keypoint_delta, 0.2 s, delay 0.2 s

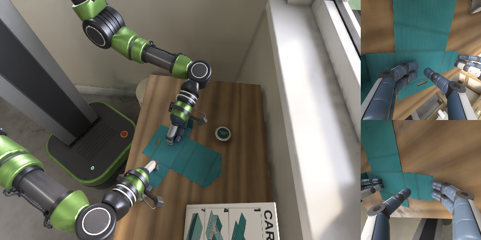R -90 612 128, 19 92 35, -44 40 -80, 41, tips 0 -29 145, 12 29 147, -12 29 147. L -23 617 258, -25 85 -46, -41 -52 -75, 11, tips 0 15 145, 12 -13 147, -12 -13 146. Base. Camera 1380, 0 88 48, 100 0 0

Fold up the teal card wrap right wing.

R501494503502498505498502498t500501500i500500500m500500500 L500504500497496495503504506t500500500i500494502m500493503 B500500500
